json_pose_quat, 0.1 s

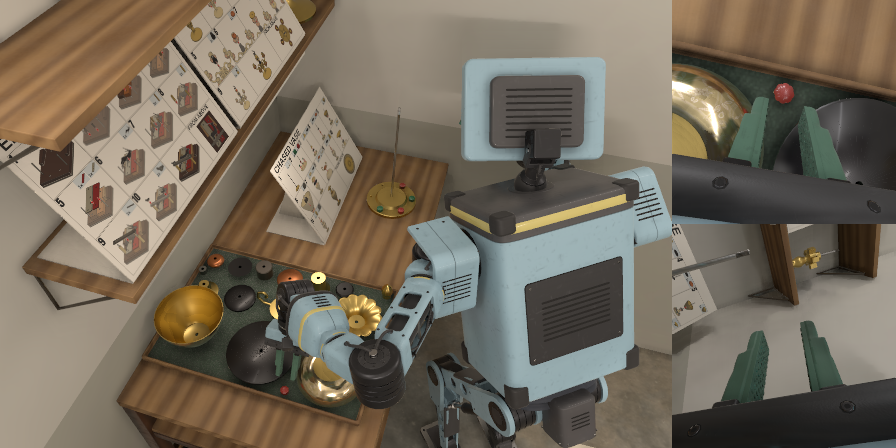R 477 -34 341, 62 70 34, -23 -25 94, 29. L 42 625 63, -38 28 -88, 60 80 0, 27. Base. Camera -591 700 1274, 64 -21 -74, -32 -95 -1
{"right": {"position": [0.477, -0.034, 0.341], "rotation": [0.291, 0.204, 0.537, 0.765], "gripper": 0.029}, "left": {"position": [0.042, 0.625, 0.063], "rotation": [0.230, -0.305, -0.921, -0.074], "gripper": 0.027}, "base": [0.000, 0.000, 0.000]}

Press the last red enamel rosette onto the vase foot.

{"left": {"position": [0.040, 0.627, 0.059]}}
